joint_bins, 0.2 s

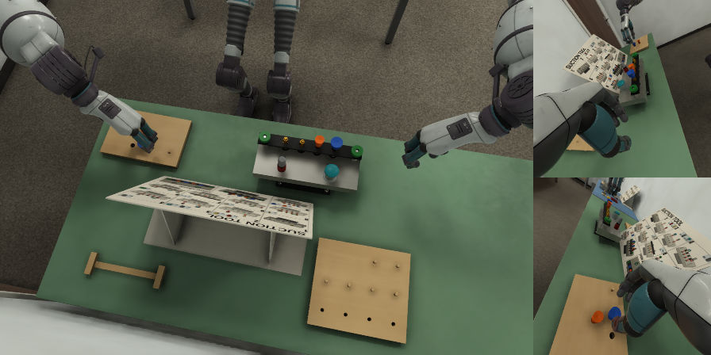R joints 124 64 -86 116 99 -56 -15, 670 -182 882, 1 0 -100, 42 91 1, 43, tips 22 27 153, 34 89 155, 9 90 155. L joints -22 94 66 95 124 -77 -58, 631 542 956, 0 0 -100, -42 91 0, 29, tips 21 -33 153, 33 -82 155, 9 -83 154. Torso joints 285. Base. Camera 1054 271 1772, -35 -10 -93, -19 98 -3

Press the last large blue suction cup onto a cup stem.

125 129 128 128 127 130 126 91 128 128 128 128 128 128 128 128 128 128 128 128 128 128 128 128 62 128 128 128 128 128 128 128 128 128 128 128 128 128
